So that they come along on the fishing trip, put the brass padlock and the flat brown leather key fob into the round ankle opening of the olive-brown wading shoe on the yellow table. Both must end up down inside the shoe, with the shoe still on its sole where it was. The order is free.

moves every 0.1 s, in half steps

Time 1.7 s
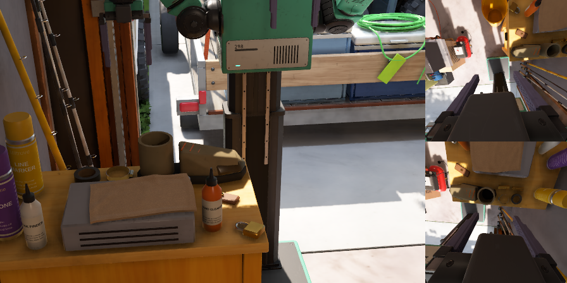C528 R450623576500600500400500491080e449568649 L543603580500600500400500491080e596577620

R502498504 L502498504
hold
R500500504
R496502507500500496500
R491506511500500493500e476516504
R486510515499500490500e467526508
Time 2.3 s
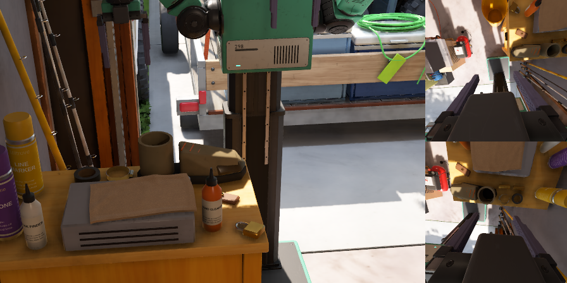C528 R449624577503600500400503491080e447569650 L543603581500600500400500491080e596577620

R485514517498500487500e462532509 L501500503
R485520517499498486500e457538509
R487524518501496482500e454544507
R492530516501494479500e452554506
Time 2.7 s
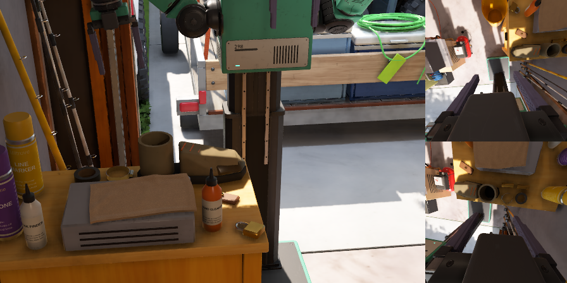C528 R445628580515599500402514489080e437578652 L543603581500600500400500491080e596577620

R498538515501492479500e451566503
R504544512499490478500e452576499
R514546508500488477500e456582492
R525550506500484477500e463588484
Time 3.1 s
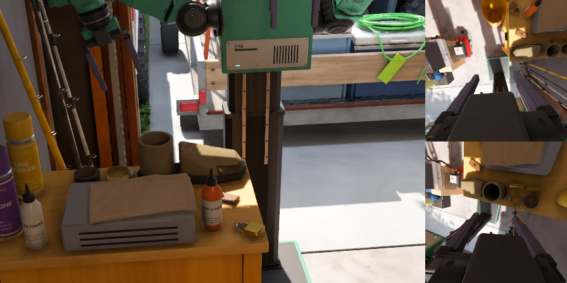C528 R445636582529596501406529483080e427594652 L543603580500600500400500491080e596577620

R538550499500480477500e471596475
R551548493500476477500e481598463
R563546489497474477500e490596454
R571544482496472479500e501596449
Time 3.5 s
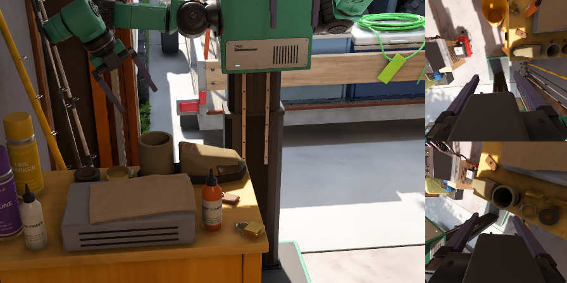C528 R454647581545589507416545469080e422614645 L543603580500600500400500491080e596578620

R578542472494472482500e515592437
R580546457493472489500e529578424
R583546445491472495500e541562417
R588542439490470501500e551540412
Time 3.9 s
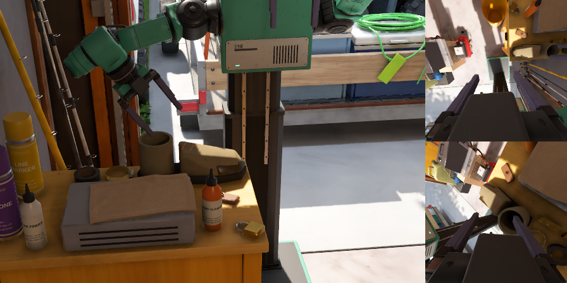C528 R472658571553584515432552448080e428631629 L543603581500600500400500491080e596577620

R592532441488468509500e557520413
R591520445485468517500e562500416
R588510451482468522500e565486423
R581500455480470525500e565472432
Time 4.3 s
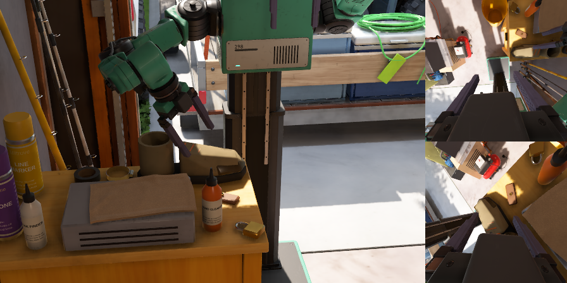C528 R489664560542589519441542431080e442632611 L543603580500600500400500491080e596577620

R569492460479472527500e563466442
R557486464479476527500e561460450
R547484468481480528500e556458461
R536480471480482525500e548458471
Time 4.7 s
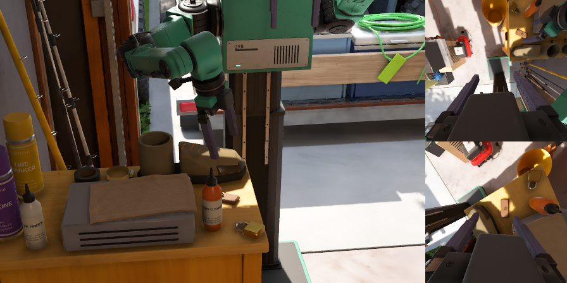C528 R505662550516598511452518414080e455624600 L543603580500600500400500491080e596577620

R528480477482484522500
R520482482486488519500
R513484487489494514500
R507488492493496508500
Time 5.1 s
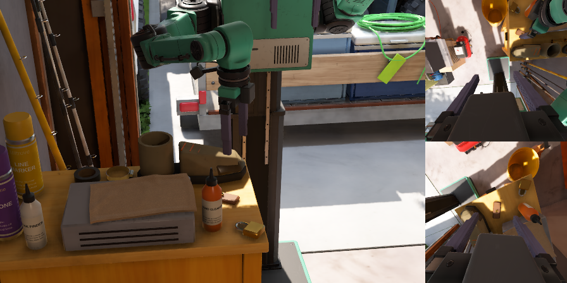C528 R509658545501600502459502409080e463618597 L543603581500600500400500491080e596577620

R503494499496498502500
hold
hold
hold
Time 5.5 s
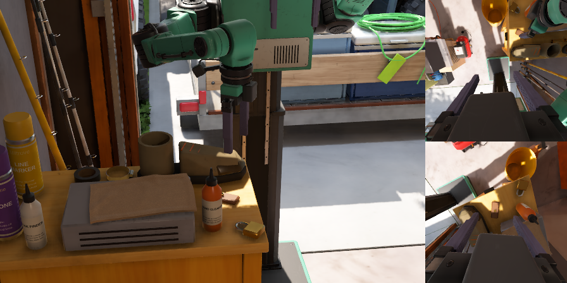C528 R510658545500600500460500408080e463618596 L543603580500600500400500491080e596577620

hold
hold
hold
R501498505
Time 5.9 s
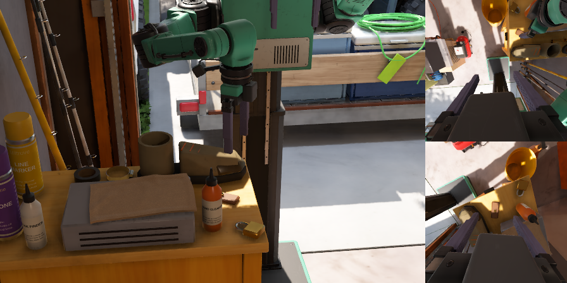C528 R510658545500600500460500408080e463618596 L543603580500600500400500491080e596577620

hold
hold
hold
R501516503500500500467
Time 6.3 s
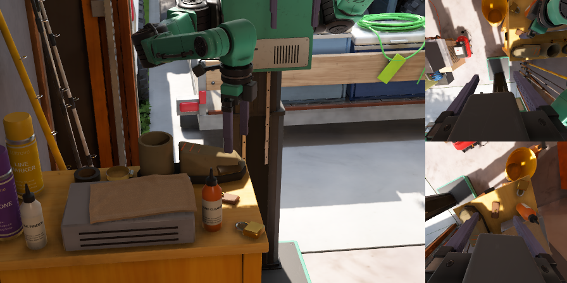C528 R510658545500600500460500408080e463618597 L543603580500600500400500491080e596577620

R502536504
R501556503499498502500
R501570503
R500580504
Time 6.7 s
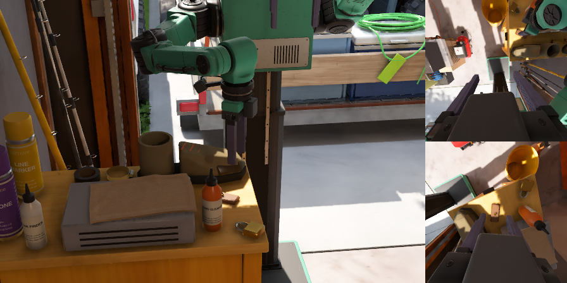C528 R510669545500600500461500408047e462623597 L543603580500600500400500491080e596577620

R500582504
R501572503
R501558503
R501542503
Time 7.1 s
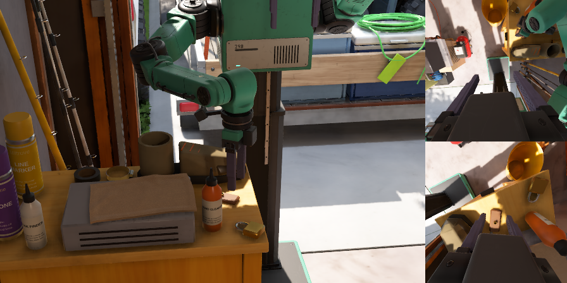C528 R510684546500600500461500408047e461629598 L543603580500600500400500491080e596577620

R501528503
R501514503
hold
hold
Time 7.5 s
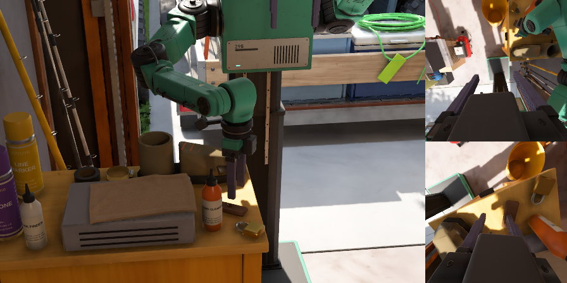C528 R510689546500600500461500408047e461631599 L543603580500600500400500491080e596577620

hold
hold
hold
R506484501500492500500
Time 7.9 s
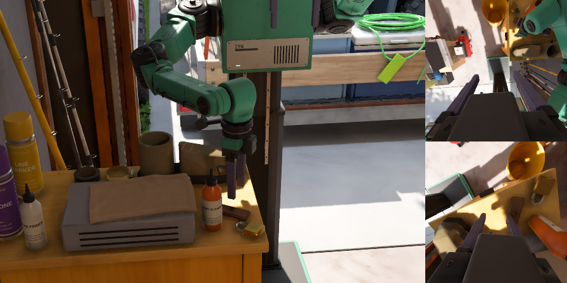C528 R510689546500600500461500408047e461631599 L543603580500600500400500491080e596577620

R511474502500484500500
R512474500500470500500
R512478500500458500500
R511482502500450500500
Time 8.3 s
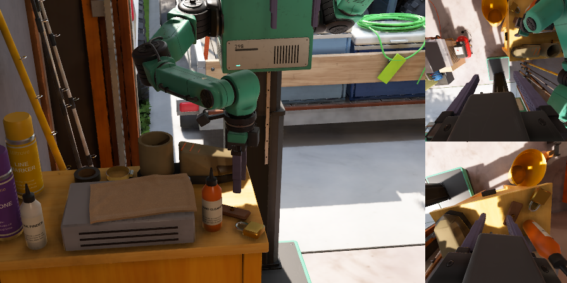C528 R512684545500600500481500402047e462629597 L543603581500600500400500491080e596577620

R509484501500448500500
R510486499500446500500
R512488500500446500500
R513490501500446500500
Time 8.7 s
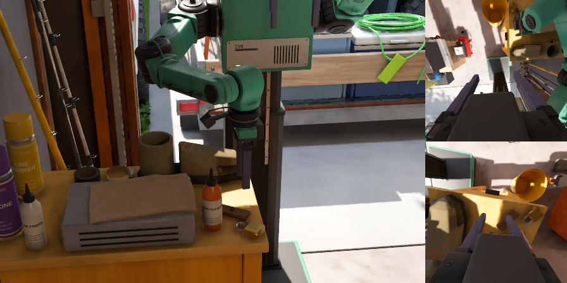C528 R514682545500600500521500402047e464627597 L543603580500600500400500491080e596577620

R513492501500446500500
R512494500500444500500
R512494500498444499500
R514496499498446499500
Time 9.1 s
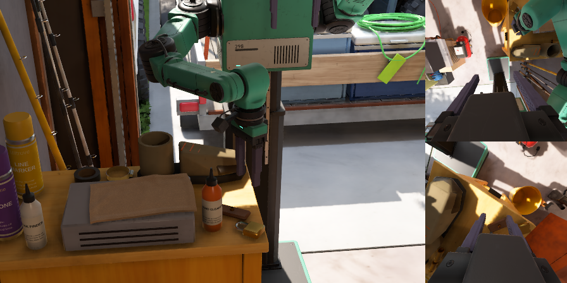C528 R516681544500600501555501416047e466626596 L543603580500600500400500491080e596577620

R514498499500446500500
R512500500500446500500
R512502500500446500500
R512502500498446499500
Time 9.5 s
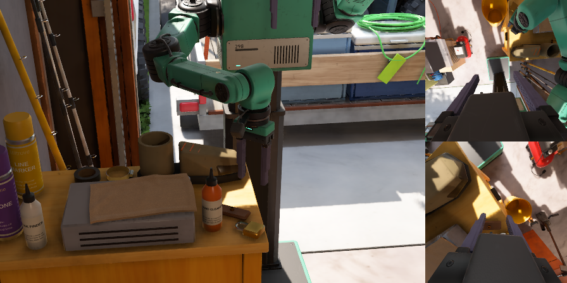C528 R519681544500600501586500449047e469626595 L543603580500600500400500491080e596577620

R513504501498446499500
R513506501500444500500
R512508500500444500500
R512510500500446500500
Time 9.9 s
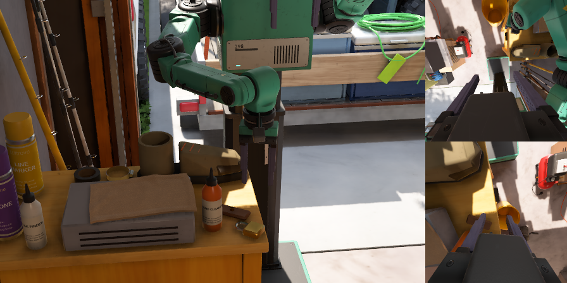C528 R522682543500600500599500489047e471626594 L543603581500600500400500491080e596577620

R511512502500448500500
R509512501498452499500
R509516501498458499500
R511520502500472500500
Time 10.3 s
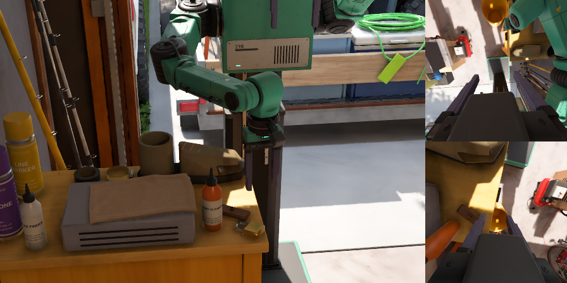C528 R524686543500600500597500525047e473627594 L543603580500600500400500491080e596577620

R509522501500486500500
R506514501
hold
hold
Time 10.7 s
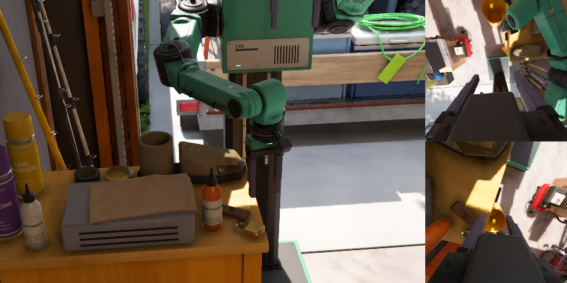C528 R526689543500600500595500531047e475628594 L543603580500600500400500491080e596577620

R499498502
hold
R493488500498496499500
R482476499497490501500
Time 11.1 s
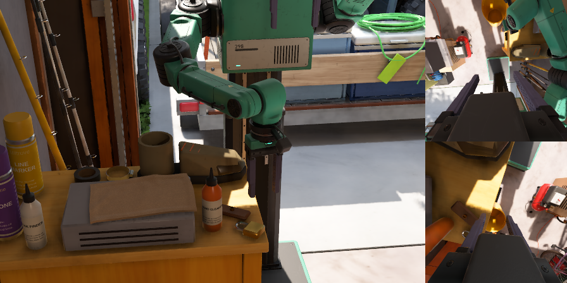C528 R525689543500600500595500531047e474628594 L543603581500600500400500491080e596577620

R473472498494480499500
R471476499493470496500
R464480494491460495500
R457484493491456495500
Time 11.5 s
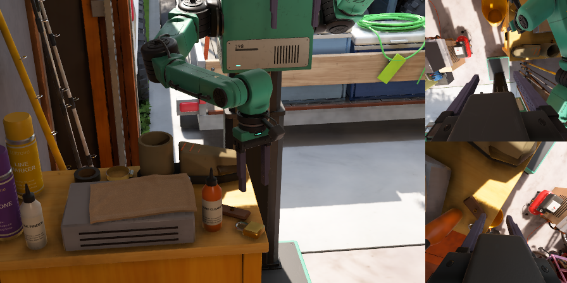C528 R518683541503600495586500551047e466626596 L543603581500600500400500491080e596577620

R453490493492454493500
R451496492491454492500
R454504491492454490500
R457510493494456491500
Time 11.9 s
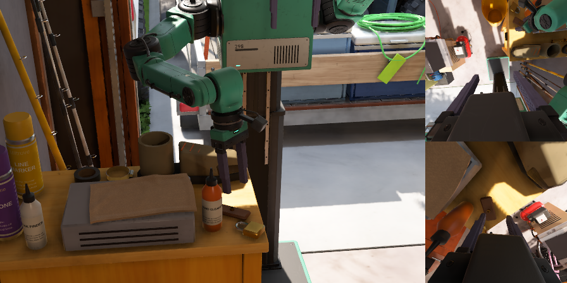C528 R508683539512599491563500578047e455627600 L543603580500600500400500491080e596577620

R464516494495462492500
R470520496495468492500
R478520498496480495500
R484518500498492499500
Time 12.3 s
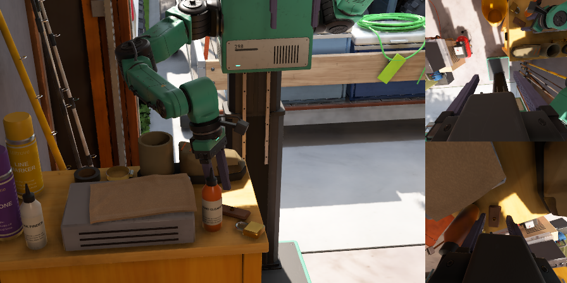C528 R501687537519598491543500590047e450630604 L543603580500600500400500491080e596577620

R493512500
hold
R501498503
hold
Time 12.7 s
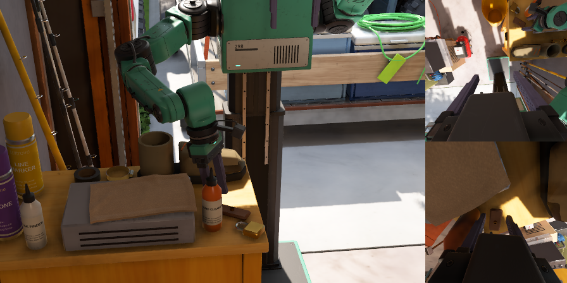C528 R500689537519598491543500590047e450630604 L543603580500600500400500491080e596577620

hold
hold
R502514501
R503530502
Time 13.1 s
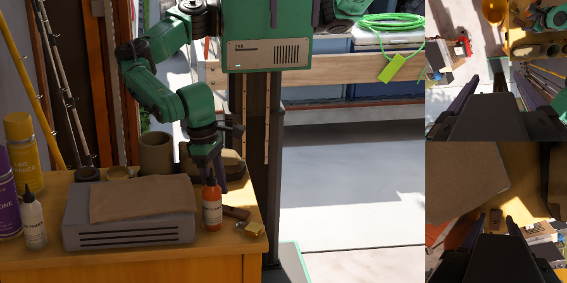C528 R500690537519598491543500590047e450631604 L543603581500600500400500491080e596577620

R503532502
R503524502
R503512502
hold
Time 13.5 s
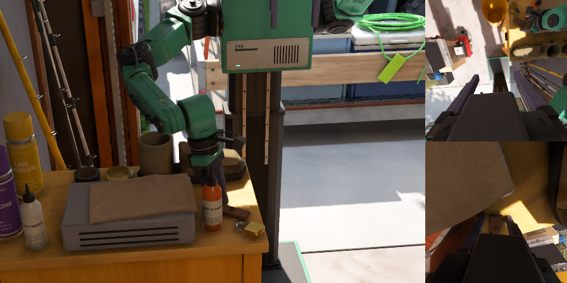C528 R500695537519598491543500590047e451633604 L543603580500600500400500491080e596577620

R501498503
hold
R501498503500500500460
R501498503500500500460
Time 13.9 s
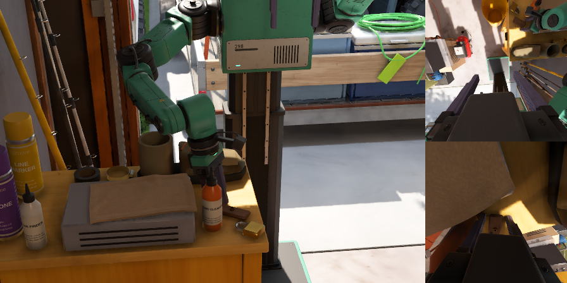C528 R500695537519598491543500590047e451633604 L543603581500600500400500491080e596577620

R502498501500500500460
R502498501500500500460
R501498503500500500490
R501498503500500500490
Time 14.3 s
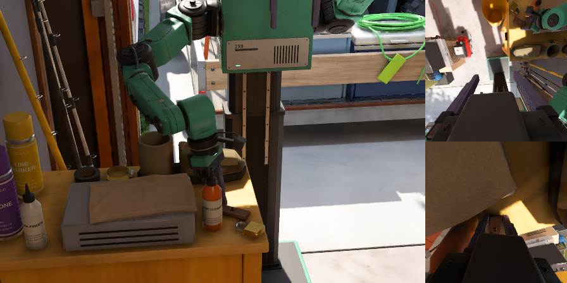C528 R500695537519598491543500590033e451633604 L543603580500600500400500491080e596577620

R502494504500500500490
R507482511
R510466518499502502500
R512450523501510505500
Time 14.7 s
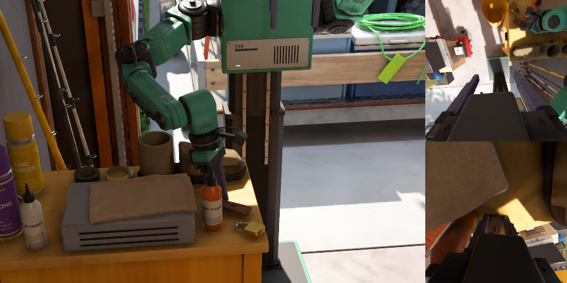C528 R501693538519598491543500590033e450632604 L543603580500600500400500491080e596577620

R510438530506520509500
R506440532511534513500
R500446531515544518500
R495450527518548520500
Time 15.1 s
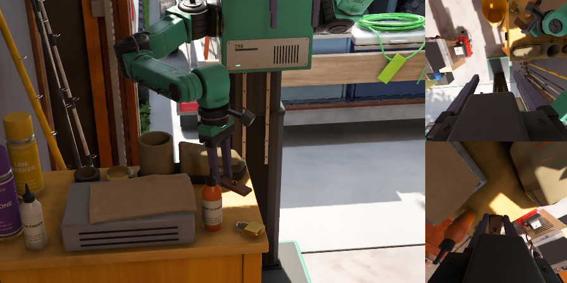C528 R502680544508600494563500578033e451626603 L543603581500600500400500491080e596577620

R492452525519550519500
R484456526520550517500
R482458526521548515500
R481458528522548513500e522476487
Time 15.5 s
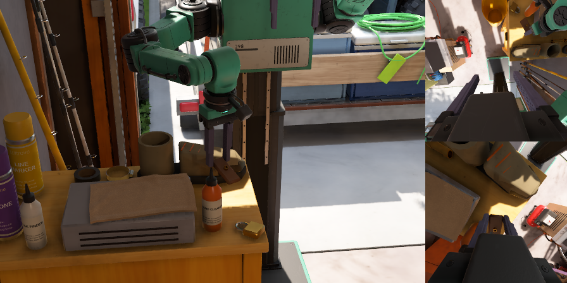C528 R499670549496600509587499549033e456621599 L543603580500600500400500491080e596577620

R476460528522548511500e516468493 Le500498500
R475462527524548507500e512464496
R471464525525550506500e507472500
R469466524524550503500e502478501
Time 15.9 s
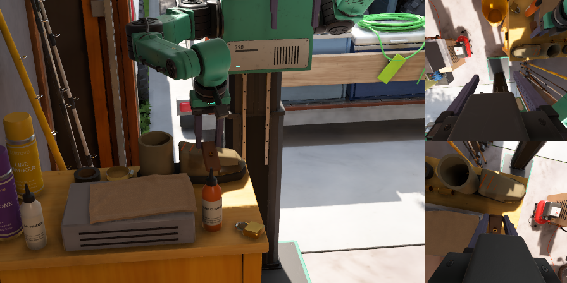C528 R493662555496596528599500514033e458614599 L543603580500600500400500491080e596577620

R468470525525548501500e498478503
R467472527526548499500e493476508
R466472526525548497500e488474512
R466474526522548495500e480476514
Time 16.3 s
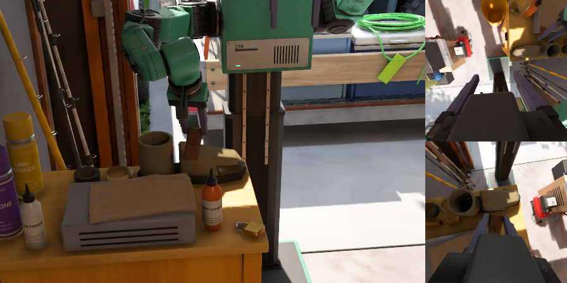C528 R486656559510589545597500478033e455609601 L543603580500600500400500491080e596577620

R464476525523550493500e475486518
R466478526523548488500e470492522
R467482524522548487500e465502523
R467484524520548486500e457514528
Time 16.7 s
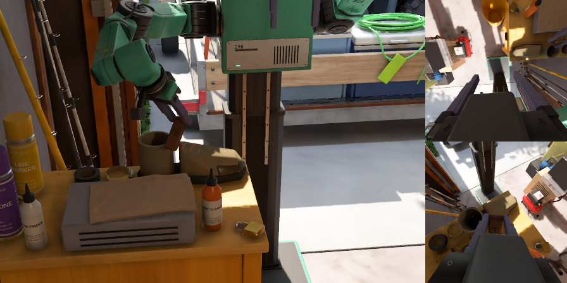C528 R478652564535579550583500444033e448607606 L543603580500600500400500491080e596577620

R468486525519548484500e452520537
R470488526518548483500
R470490526516548482500
R471494525513544482500
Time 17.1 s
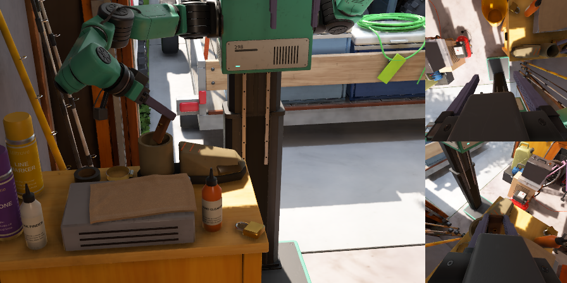C528 R471650569561567542557500418033e436611617 L543603580500600500400500491080e596577620

R474496524510536483500
R476498525506524490500
R479500523503512495500
R491500515
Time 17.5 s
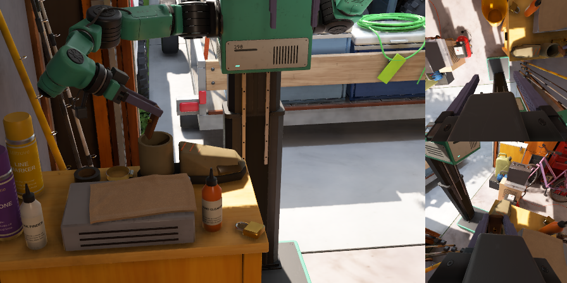C528 R465650573574559532539500408033e429615627 L543603581500600500400500491080e596577620

hold
hold
hold
R501516503
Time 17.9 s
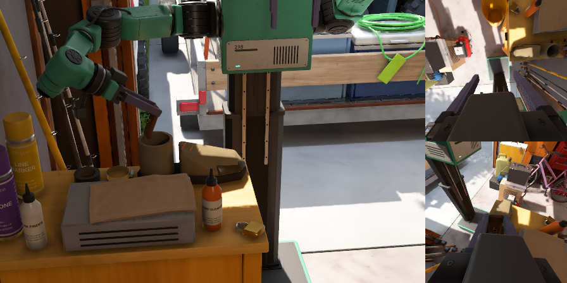C528 R465650574574559532539500408033e428615627 L543603580500600500400500491080e596577620

R500534504
R501548503
R502556501
R503552502
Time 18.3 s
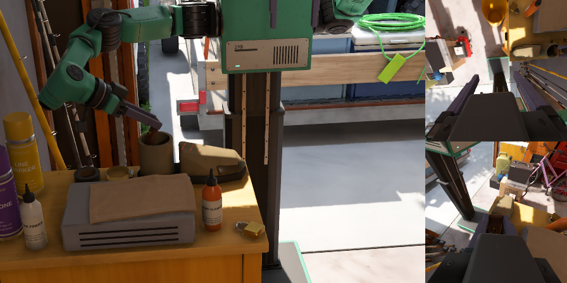C528 R464660574574558533540501408033e429617627 L543603581500600500400500491080e596577620

R502542504
R502532504
R502522504
R501514503
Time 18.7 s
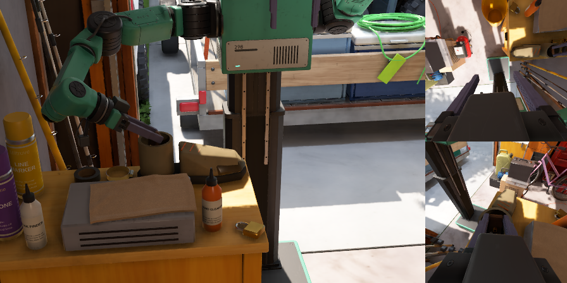C528 R464668574574559532540500408033e429619626 L543603580500600500400500491080e596577620

R501510503500500500514
R503504502500500500505
R503500502
hold
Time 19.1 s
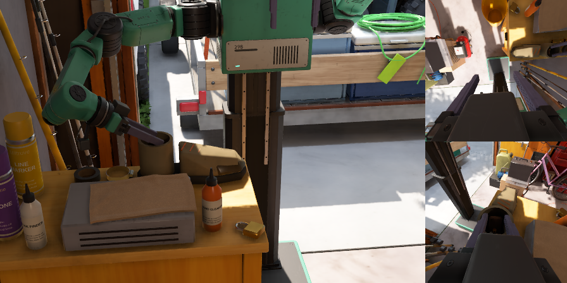C528 R464669574574558532540500408038e429620626 L543603580500600500400500491080e596577620

hold
hold
R504480500
R509462496
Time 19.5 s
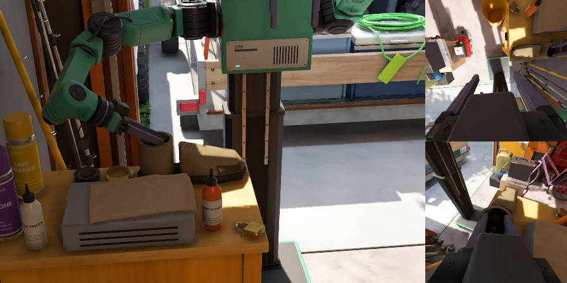C528 R464668574574559532540500408038e429619626 L543603580500600500400500491080e596577620

R521448485499504502500
R538442472497508505500
R558450454492520514500
R574462440488532521511
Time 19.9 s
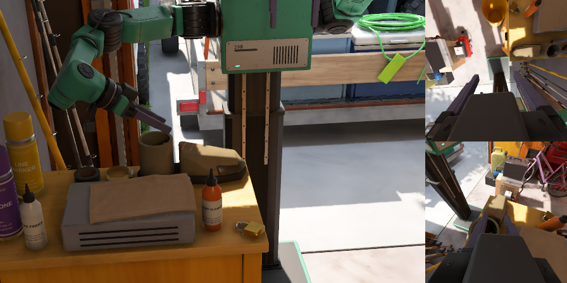C528 R472657567573563525533500405038e429616625 L543603580500600500400500491080e596577620

R581476432488538523500
R582488430490538524500
R581498428490538524500
R582508426490536524500
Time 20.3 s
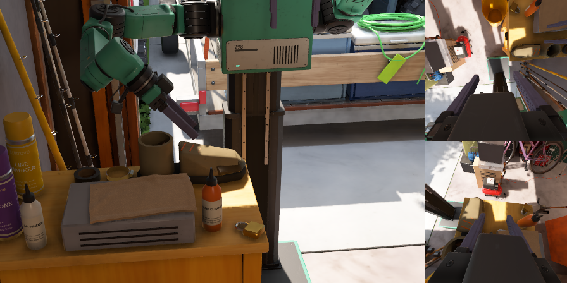C528 R489655552564577501507496400049e432612621 L543603581500600500400500491080e596577620

R582516426492534525500
R580522427494534525500e559464442
R577528427494536525500e571468437
R574534428493536526500e585474437
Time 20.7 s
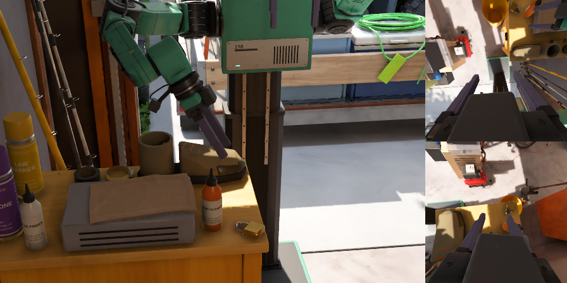C528 R506659536547587484483491402049e444605609 L543603580500600500400500491080e596577620

R570544430497536528500e604480437
R563550431499536529500e619496439
R555560435499536529500e626522446
R543570444501536529500e631546458
